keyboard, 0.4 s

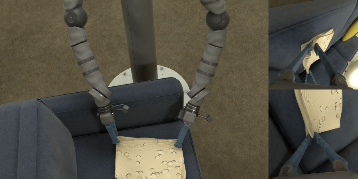R -228 1600 935, 17 89 -42, -2 -43 -90, 3. L 54 1624 911, -39 65 -65, -2 -71 -70, 5. Camera 2091, -7 79 60, 100 9 0

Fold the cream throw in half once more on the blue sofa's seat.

R> x3 L> a1 r1 w3 k10 e4 j3 x5
